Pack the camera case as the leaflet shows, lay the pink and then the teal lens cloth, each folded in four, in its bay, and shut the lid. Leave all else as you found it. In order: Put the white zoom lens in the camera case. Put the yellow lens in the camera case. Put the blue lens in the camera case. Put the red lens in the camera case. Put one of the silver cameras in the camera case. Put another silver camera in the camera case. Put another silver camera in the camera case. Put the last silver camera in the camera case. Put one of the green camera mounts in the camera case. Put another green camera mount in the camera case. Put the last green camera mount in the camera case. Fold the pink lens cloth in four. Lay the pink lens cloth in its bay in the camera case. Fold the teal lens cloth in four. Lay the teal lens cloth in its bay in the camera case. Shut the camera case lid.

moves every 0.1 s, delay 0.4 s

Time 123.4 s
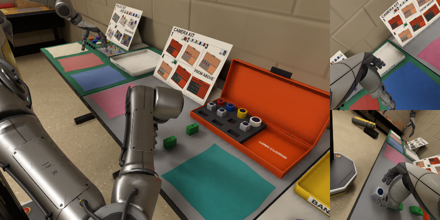C534 R483629399500600501455499589047t513519634i525583636m507582635r489544571e479590294 L403601559500600501415500447103t509510633i525388635m506387635r489387631e300525530

R500512499
R499509500
hold
hold
R500499499
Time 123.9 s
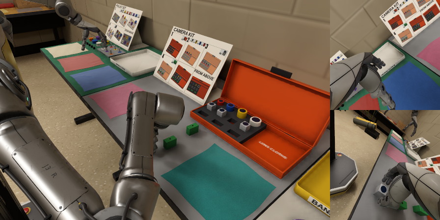C534 R484634398499600500453499588047t513519634i525583636m507582635r489544571e478592293 L403601559500600501415500447103t509510633i525388635m506387635r489387631e300525530

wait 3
Rt501503500i500496500m500497500
Rt501505500i500494500m500495500
hold
Rt501504500i500494500m500495500
Rt501503500i500494500m500495500
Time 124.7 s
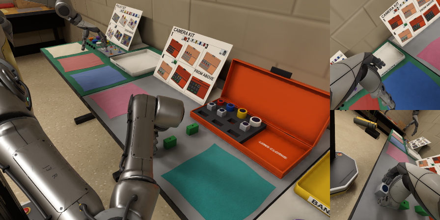C534 R484636398499600500453499588047t513519634i525583636m507582635r489544571e478593294 L403601559500600501415500447103t509510633i525388635m506387635r489387631e300525530

Rt500503500i500494500m500495500
Rt500503500i500494499m500495500
Rt501503500i500494499m500495500
Rt501504500i500495500m500495500
Rt500501500i500501500m499500500
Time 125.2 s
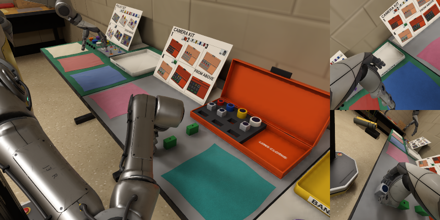C534 R484636398499600500453499588032t514526634i525573636m507574635r489544571e478593294 L403601559500600501415500447103t509510633i525388635m506387635r489387631e300525530

Rt500506499i499499499m500498499r500500499
Rt501512497i499496498m500496498r500500497
Rt501515496i499493498m500494497r500500497
Rt501513497r500500497
Rt501513497i499492498m499493498r500500497
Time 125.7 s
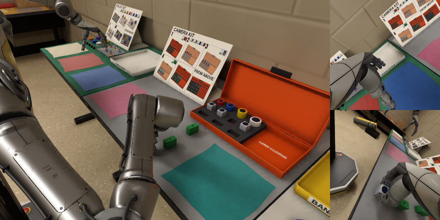C534 R484636398499600500453499588027t515527634i526569636m507570636r489544571e478593294 L403601559500600501415500447103t509510633i525388635m506387635r489387631e300525530

Rt501513497r500500497
Rt501513497r500500497
Rt501514497r500501497
Rt501514496r500501497
R500497499t500514496r500501497
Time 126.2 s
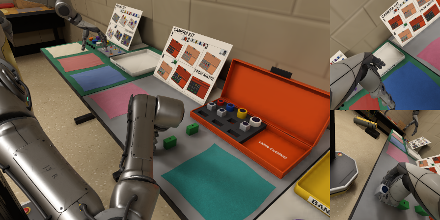C534 R484636398499600500453499588024t515529634i525569635m507570635r489544566e478593294 L403601559500600501415500447103t509510633i525388635m506387635r489387631e300525530

R500492499t500514496r500501498
R499484499t500514497
R499477499500501500500t500514497r499502499
R503471502500503500500t500514497
R511466506500507500500t500514496
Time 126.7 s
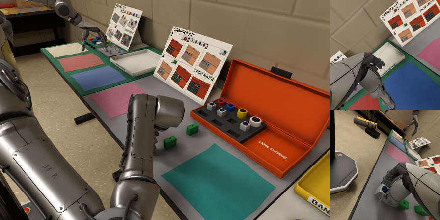C534 R484635398499600500453499588024t515528634i525569635m506569635r489545561e478593294 L403601559500600501415500447103t509510633i525388635m506387635r489387631e300525530

R521473510500511500500t500514496i499493498
R530486513500515500500t500514496
R535497515500517500500t500514496
R537500516500518500500t500514497
R536500518500518499500t500514497
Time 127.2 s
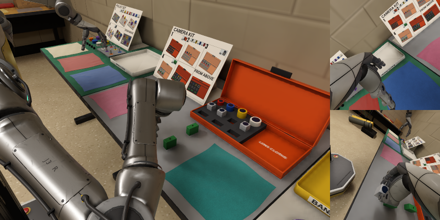C534 R487622400500600500460500591024t515528634i525569635m506569635r488547560e481586294 L403601559500600501415500447103t509510633i525388635m506387635r489387631e300525530

R536499519500518499500t499514497
R536499519501518499500t499514496
R537499518501518499500t499514496
R537500517500518499500t499514496
R537500517500518498500t499514496
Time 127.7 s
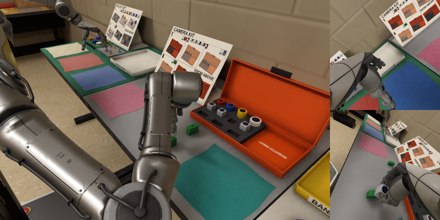C534 R506620409499600500489500599024t515528634i525569635m506569635r488547560e486588302 L403601559500600501415500447103t509510633i525388635m506387635r489387631e300525530

R537499517500518498500t499514497
R537499516500519499500t499514497
R536499516501518499500t499514497
R535500517501518498500t499514496
R536500517500518498500t499514496
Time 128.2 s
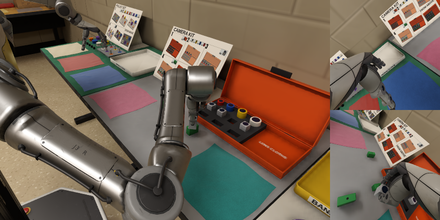C534 R525620419499600500522501598024t515528634i525569635m506569635r488547560e492591314 L403601559500600501415500447103t509510633i525388635m506387635r489387631e300525530

R536500516500518498500t499514496
R536500516500518499500t498514496
R536500517500519499500t498513496m500493497
R536501518500518498500t498513497
R535502517500517498500t498514497
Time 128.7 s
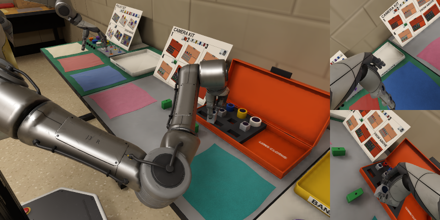C534 R547620430499600500555500584024t515528634i525569635m506569635r488547560e497593332 L403601559500600501415500447103t509510633i525388635m506387635r489387631e300525530

R530507514500514498500t498514497m500494498
R520515510500509498500t498514497
R512518505500505499500t498514497
R506516501t498514496
R502510499t498514496
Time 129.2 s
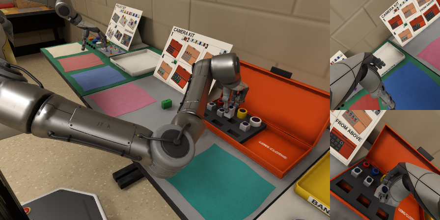C534 R564621438499600500576501565024t515528634i525568635m507569635r488547560e500592347 L403601559500600501415500447103t509510633i525388635m506387635r489387631e299525530

Rt498514496
R499500499500500499500t498514496
Rt498514496
Rt498514497
R499500498t497514497
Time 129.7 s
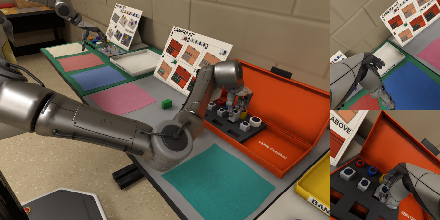C534 R569628441499600500580500560024t515528634i525568635m507569635r488547560e499595353 L403601559500600501415500447103t509510633i525388635m506387635r489387631e299525530

R499501498500501499500t497514497
R498502498t497514496
R498503499500501500500t497514496
R499503499t497514496
R499504498t497514496
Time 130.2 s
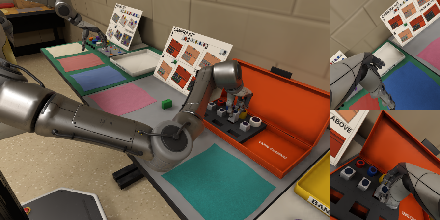C534 R569629440500600500580500559024t515528634i525568635m507569635r488547560e499595353 L403601559500600501415500447103t509510633i525388635m506387635r489387631e299525530

R499504498t497514496
R499504499t497514496
R500504499t497514497
R499505499t497514497
R499503499t497514497
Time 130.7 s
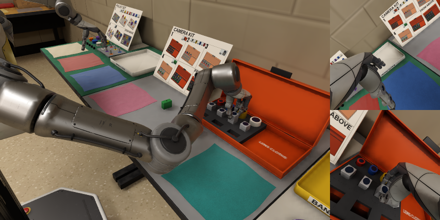C534 R568631440501600500581500558024t515528634i525568635m507569635r488547560e498596353 L403601559500600501415500447103t509510633i525388635m506387635r489387631e299525530

Rt497514496
Rt497514496
Rt497514496
Rt497514496
Rt498491500i500503500m500502500
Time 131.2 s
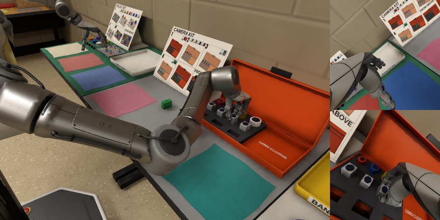C534 R568633440501600500581500558024t515528634i525568635m507569635r488547560e498598353 L403601559500600501415500447103t509510633i525388635m506387635r489387631e299525530

Rt498489500m500504500
Rt498488500i499503500
Rt499492500i500502500
R500500499t500499500m500504501
Rt500503500i501500500m500504502
Rm501503502
Ri500499500
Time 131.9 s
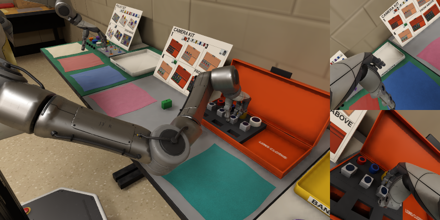C534 R568633440501600500581500558038t513517634i525571635m507570634r488547560e498598353 L402601559500600501415500447103t509510633i525388635m506387635r489387631e299525530

Rt500501500
hold
Rm500503500
Rm499503500
Rm499503500
R500497499
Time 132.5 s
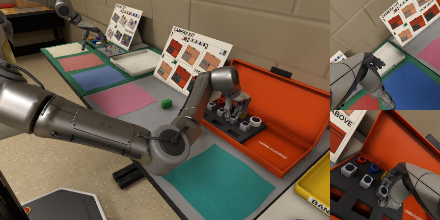C534 R568633440501600500581499558036t513519634i525571635m507570635r488547560e498598353 L403601559500600501415500447103t509510633i525388635m506387635r489387631e300525530

R500493499m500504501
R498486499501499501500m501503501
R494480500501497501500m501500500
R494481500m500498500
hold
R499497499
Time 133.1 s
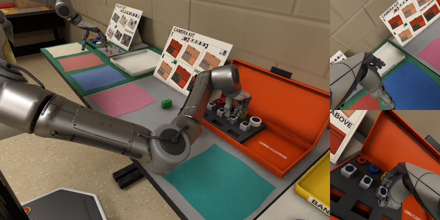C534 R568631440500600500581500559037t513519634i525571635m506573636r488547560e498597353 L403601560500600501415500447103t509510633i525388635m506387635r489387631e299525530

hold
R500499499
R493498501500496500500t500503500i500509500m500508499r501496511
R482497504500490500500
R472496507500486500500m500507500r501498508
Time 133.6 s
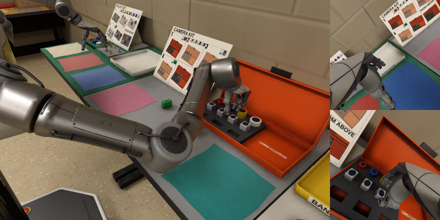C534 R566626441500600501580500561036t513519634i525571635m506571636r488547560e499595352 L403601559500600501415500447103t509510633i525388635m506387635r489387631e299525530

R467495510500483500500
R465496511500482501500r500500501
R466496511500482501500
R467496511501482501500
R468496512501481501500
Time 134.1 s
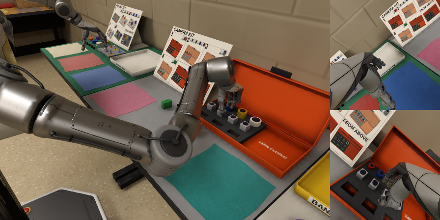C534 R556625444500600500567500574042t514521634i525580635m506580635r490543571e498596349 L403601559500600501415500447103t509510633i525388635m506387635r489387631e299525530

R470497512500481501500
R473498513500482500500
R474499513500482501500
R475500513501482501500
R476500514501482501500
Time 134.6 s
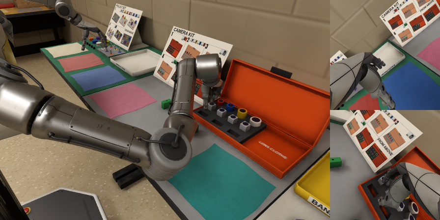C534 R541623450500600501542500591042t514521634i525580635m506580635r490543571e498596348 L403601559500600501415500447103t509510633i525388635m506387635r489387631e299525530

R476500514500482500500
R477500514500481500500
R477500514500482501500
R477499515501482501500
R476498516501482500500
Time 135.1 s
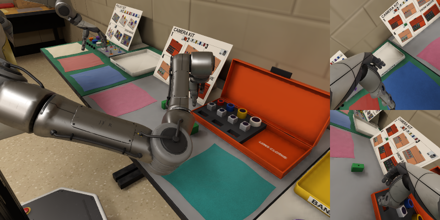C534 R527623457500600501511499599042t514521634i525580635m506580635r490543571e499595351 L403601559500600501415500447103t509510633i525388635m506387635r489387631e299525530

R477499515500482500500
R477500514500482500500
R478501513500482500500
R479501513500483501500
R480502512500486501500
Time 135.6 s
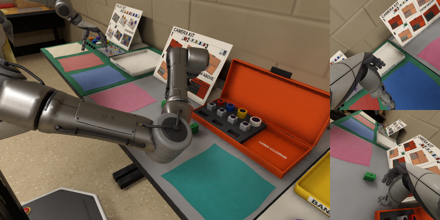C534 R515624466500600501477499597042t514521634i525580635m506580635r490543571e499593359 L403601559500600501415500447103t509510633i525388635m506387635r489387631e299525530

R481509510500490500500
R486512507501494500500
R491511504501497500500
R496507502
R498503500500500500500
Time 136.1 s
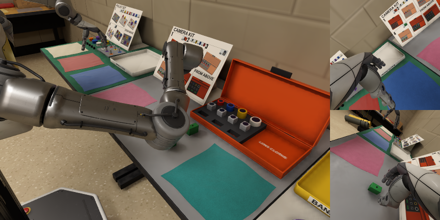C534 R504625473499600500450500586042t514521634i525580635m506580635r490543571e499592369 L403601560500600501415500447103t509510633i525388635m506387635r489387631e299525530

hold
hold
hold
R499503498
R498508498
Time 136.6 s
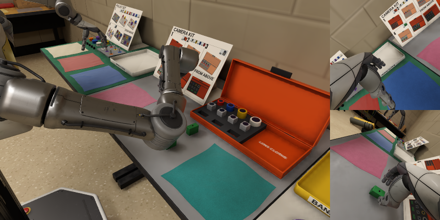C534 R501630475499600500446499584042t514521634i525580635m506580635r490543571e497594372 L403601559500600501415500447103t509510633i525388635m506387635r489387631e299525530

R497513498
R497516498500500499500
R498514498
R499509499
R500504499
R500501499
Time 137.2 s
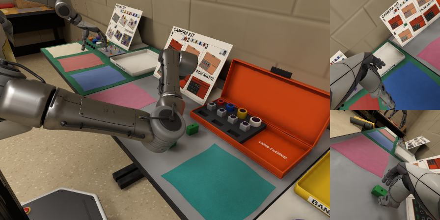C534 R500634475499600500446499584042t514521634i525580635m506580635r490543571e496596372 L403601559500600501415500447103t509510633i525388635m506387635r489387631e299525530

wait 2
Rt501503500i500498500m500497500
Rt501505500i500496500m500495500
Rm500495500
Rt501504500i500497500m500495500
Rt501503500i500497500m500495500
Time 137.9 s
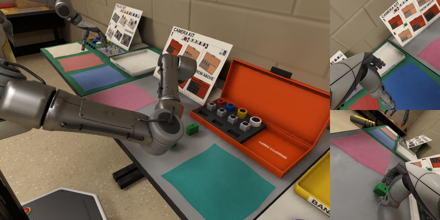C534 R500638475500600500446500584042t514521634i525580635m506580635r490543571e495599371 L403601559500600501415500447103t509510633i525388635m506387635r489387631e299525530

Rt501503500i500497500m500495500
Rt501503500i500497500m500495500
Rt501503500i500497500m500495500
Rt501503500i500497500m500495500
Rt501503500i500497500m500495500
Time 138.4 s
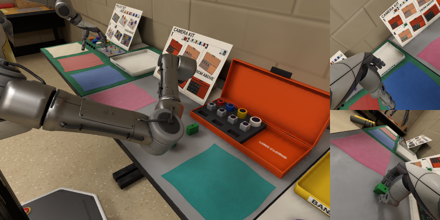C534 R500638475500600500446500584029t515528634i525574635m506572635r490543571e495598371 L403601559500600501415500447103t509510633i525388635m506387635r489387631e299525530

Rt500499500i500497500m500500499
Ri500497500m500501499
Ri500497500
Ri500497500
Ri500496500
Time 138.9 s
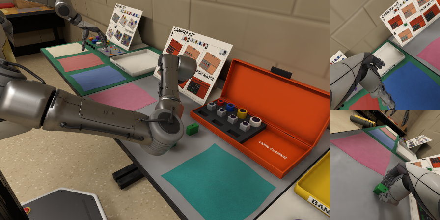C534 R500638475500600500446500584021t515531634i525570635m506566636r490543571e495598371 L403601559500600501415500447103t509510633i525388635m506387635r489387631e299525530

Ri500496500
Rt500506499i500499500m500498500r500500499
R499497499t501512498i499498499m500496499r500500497
R499492499t501516496i499496498m500494498
R500484499t501513496i499494497m500494497r500500497
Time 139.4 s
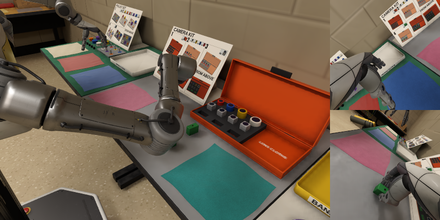C534 R500638475500600500446500584021t515529634i525565635m507567635r490543571e495598371 L403601559500600501415500447103t509510633i525388635m506387635r489387631e299525530

R500476500t501513496i499491497m500492497r500500497
R501470499500501500500t501513497r500500497
R504466496500505500500t501513497i499492498r500500497
R509472492500510501500t501514496i499493498m499493497r500501497
R513485490500514501500t501515496r500501497
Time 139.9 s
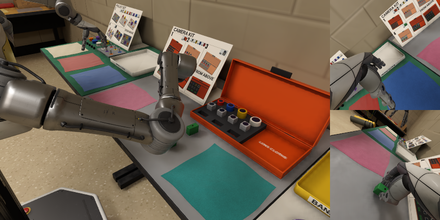C534 R500635475500600500446500584018t516533634i525566635m507566635r490543568e496597371 L403601559500600501415500447103t509510633i525388635m506387635r489387631e299525530

R516496490500516500500t501515496m499494498r500501497e503499486
R516500491500517500500t501514496
R516500490500518500500t501514496r500501498
R516500490500518500500t501514496r499502499
R516500490500517500500t501514496
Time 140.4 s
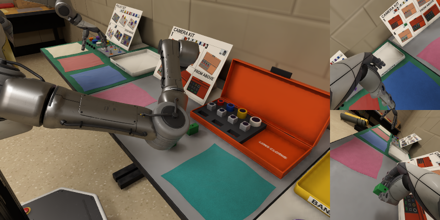C534 R504621472499600500460500592017t515532634i526565635m506565635r490544563e499592367 L402601559500600501415500447103t509510633i525388635m506387635r489387631e299525530

R515500490500517499500t501514496
R515500489500517499500t501514496
R516499489500518500500t501514496
R516499490500518500500t501514496
R516499490500517499500t501514496
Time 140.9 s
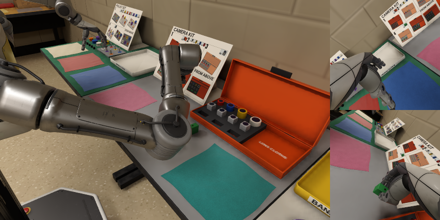C534 R512622468499600500488500599017t515532634i526565635m506565635r489546560e499593361 L403601559500600501415500447103t509510633i525388635m506387635r489387631e299525530

R515499490500517499500t501514496
R515499489500517499500t501514496m500493497
R516500489500517500500t500514496
R516500489500518500500t500514496
R515499490500518499500t500514496
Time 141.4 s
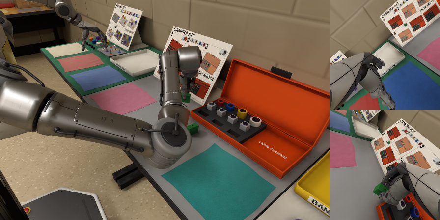C534 R521622464499600500521500598017t515532634i526565635m506565635r489546560e498596356 L403601559500600501415500447103t509510633i525388635m506387635r489387631e299526530

R515499489500517499500t500514496
R515500489500517500500t500514496
R516500489500517500500t500514496
R515501490500517499500t500514496
R514501491500516499500t500514496
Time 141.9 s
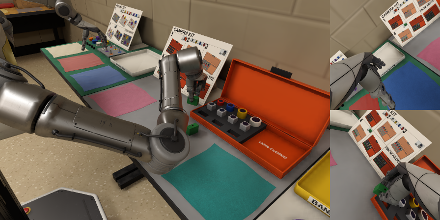C534 R529622459500600500551500586017t515532634i526565635m507565635r489546560e497598354 L403601559500600501415500447103t509510633i525388635m506387635r489387631e299526530

R512506493499513500500t500514496
R509514496499509500500t500514496
R506517498500505499500t500514496
R504514499t500514496
R501508500t500514496
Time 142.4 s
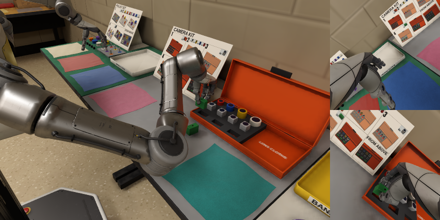C534 R538623454500600501575500567017t515532634i526565635m507565635r489546560e496600355 L403601559500600501415500447103t509510633i525388635m506387635r489387631e299526530

R500504499500500500500t500514496
Rt500514496
Rt500514496
Rt500514496
R499499499t500514496
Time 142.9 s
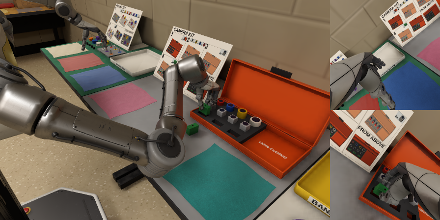C534 R541629454500600500580500560017t515532634i526565635m507565635r489546560e495603356 L403601559500600501415500447103t509510633i525388635m506387635r489387631e299526530

R498501500t500514496
R497502500t500514496
R498503500t500514496
R499504500t500514496
R500504500t500514496
R500504499t500514496
R500504499501499499500t500514496
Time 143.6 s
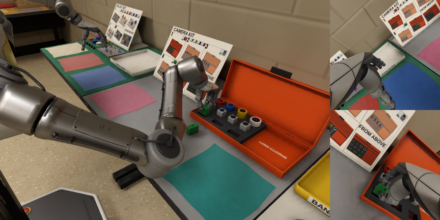C534 R541631454500600500580500560017t515532634i526565635m507565635r489546560e494604356 L403601559500600501415500447103t509510633i525388635m506387635r489387631e299526530

R500505499t500514496
R500504499t500514496
R500504499t500515496m500494497
R500504499t500515496
R500503499t500515496i499494498
